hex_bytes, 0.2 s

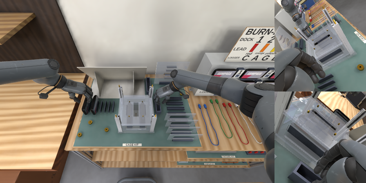R 154 687 456, 0 100 0, -100 0 -3, 13, tips 17 32 124, 25 61 125, 6 61 125, -14 62 121. L -290 562 386, 0 100 -1, -99 0 -17, 33, tips 16 -22 124, 26 -72 125, 6 -71 125, -15 -72 121. Base. Head -1 52. Camera 775, 0 78 62, 100 0 0

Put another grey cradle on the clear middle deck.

7F38048C77E38017FFDED800800800800800800800800800800800800800800800800800800A6C800800800800800800800800800800800800800800800800800
